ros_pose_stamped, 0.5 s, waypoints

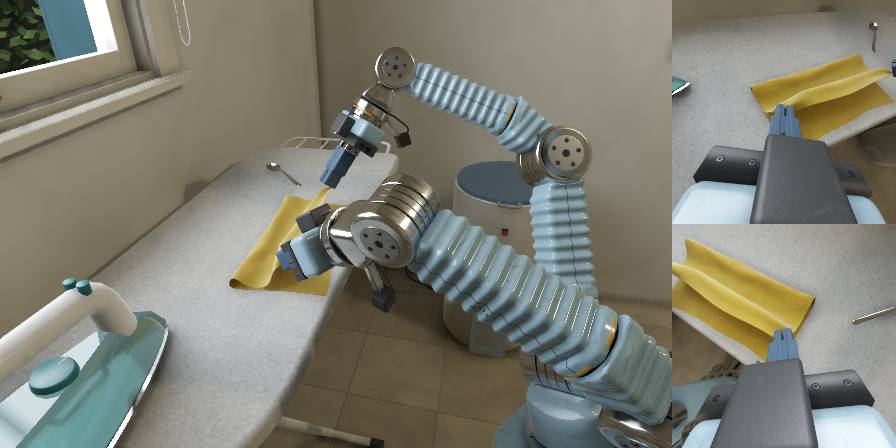R 310 -571 937, 60 -3 -80, -5 -100 0, 1. L 478 -377 931, 23 -79 -56, -96 -28 0, 2. Camera 663 128 1279, -40 -78 -49, -88 48 -4
right_pose: {position: {x: 0.3105, y: -0.5712, z: 0.9367}, orientation: {x: 0.947, y: -0.023, z: 0.319, w: 0.009}}
right_gripper: {position: 0.0014}
left_pose: {position: {x: 0.4776, y: -0.3772, z: 0.9305}, orientation: {x: 0.706, y: -0.531, z: 0.375, w: 0.280}}
left_gripper: {position: 0.0016}

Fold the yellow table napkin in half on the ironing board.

right_pose: {position: {x: 0.2784, y: -0.5423, z: 0.9167}, orientation: {x: 0.953, y: 0.028, z: 0.303, w: -0.003}}
right_gripper: {position: 0.0000}
left_pose: {position: {x: 0.4482, y: -0.3475, z: 0.9145}, orientation: {x: 0.688, y: -0.609, z: 0.295, w: 0.261}}
left_gripper: {position: 0.0000}
